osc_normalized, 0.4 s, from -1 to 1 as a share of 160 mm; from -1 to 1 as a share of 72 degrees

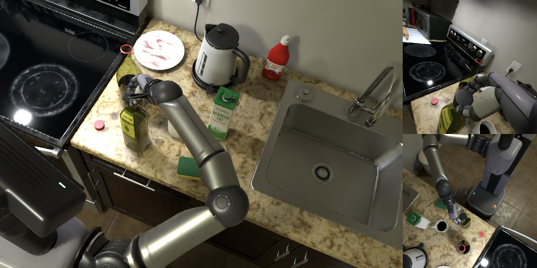R 491 21 1200, -20 43 -88, 90 44 1, 31, tips 12 15 104, 21 59 105, 5 58 104, -8 34 51. Camera -13 -303 2091, 47 10 -88, 38 -92 9

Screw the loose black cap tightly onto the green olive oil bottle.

[-0.002, -0.003, -0.021, 0.001, 0.001, -0.106, 0.60, 0.000, 0.000, 0.000, 0.000, 0.000, 0.000, 0.000, 0.000, 0.000, 0.000, 0.003, -0.019]
